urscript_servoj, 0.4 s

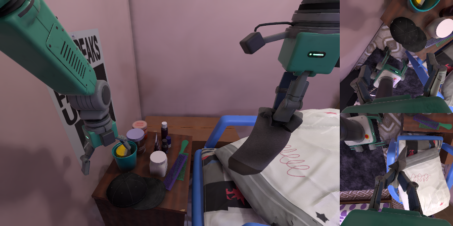R joints 159 30 46 112 -38 -77 -18, 409 -203 987, 0 0 -100, 94 -34 0, 7. L joints 144 -14 5 105 13 -37 48, 506 188 759, -1 0 -100, 72 -69 -1, 116. Torso joints 110. Base. Head 0 30. Camera 156 -1 1140, 85 0 -52, 0 -100 0
servoj([2.7700, 0.5256, 0.8071, 1.9467, -0.6597, -1.3421, -0.3194]) # right
rq_move(239) # right
servoj([2.5137, -0.2360, 0.0790, 1.8352, 0.2302, -0.6533, 0.8294]) # left
rq_move(0) # left
set_torso([0.110])
set_base([0.000, 0.000, 0.0000])
set_head([0.0013, 0.5229])

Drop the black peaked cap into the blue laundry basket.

servoj([2.7708, 0.5255, 0.8070, 1.9466, -0.6580, -1.3433, -0.3175]) # right
rq_move(246) # right
servoj([2.2555, -0.2563, 0.0373, 1.6286, 0.2211, -0.6003, 1.1919]) # left
set_base([0.000, 0.000, -0.0001])
